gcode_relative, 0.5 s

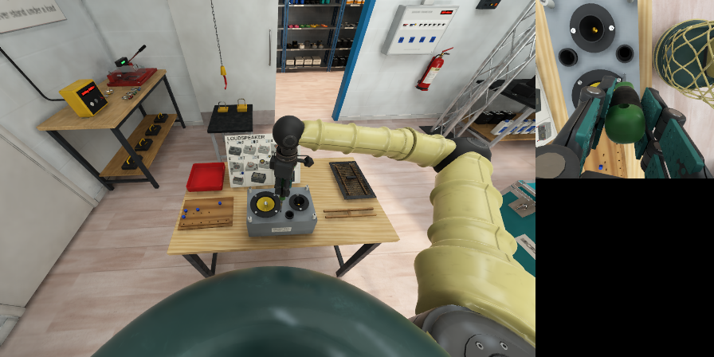R 532 -100 328, 0 -1 -100, -93 38 0, 30. Base. Head -5 48. Camera 129 -8 832, 67 -6 -74, -9 -100 0

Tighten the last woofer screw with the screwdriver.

G91 G1 X14.9 Y16.7 Z-13.0 A0.0 B0.0 C0.0 S0.0
